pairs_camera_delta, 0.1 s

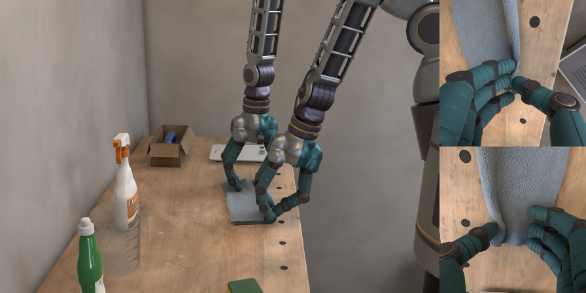R 99 109 1712, -6 95 31, -99 -2 -12, 57, tips 0 -43 231, 37 43 234, 0 42 234, -37 42 234. L 155 172 1495, -29 89 36, 96 29 6, 1, tips 0 13 229, 37 -8 232, 0 -17 236, -37 -8 232. Camera 699, 0 -94 -33

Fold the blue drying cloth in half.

R: position x=-2 y=+3 z=-1 rotation rx=+0.5 ry=-1.4 rz=-0.6 grip=+16 thumb thumb_x=+0 thumb_y=-9 thumb_z=+1 index index_x=+0 index_y=+5 index_z=+1 middle middle_x=+0 middle_y=+6 middle_z=+1 ring ring_x=+0 ring_y=+6 ring_z=+1 | L: position x=+0 y=+0 z=+0 grip=-1 thumb thumb_x=+0 thumb_y=-7 thumb_z=-3 index index_x=+0 index_y=+0 index_z=+0 middle middle_x=+0 middle_y=+9 middle_z=-4 ring ring_x=+0 ring_y=-1 ring_z=+0
